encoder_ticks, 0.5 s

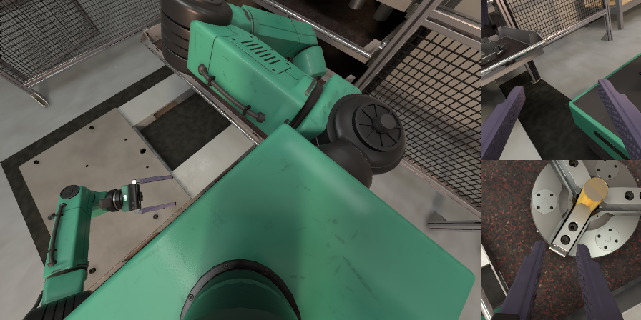R joints 101 -13 113 120 -62 -62 95, 301 -454 138, 36 -23 -90, -53 -85 0, 33. L joints 25 32 -38 71 118 -99 65, 321 63 80, -50 -85 -18, -82 53 -20, 80. Torso joints 438. Camera 76 -36 628, 27 -25 -93, -69 -72 -1
3193,1900,3338,3414,1346,1347,3127,33,2338,2407,1613,2856,3393,927,2788,80,438

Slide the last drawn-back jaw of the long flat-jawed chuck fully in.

3261,1869,3253,3374,1199,1367,3335,80,2338,2407,1613,2857,3392,928,2789,80,438
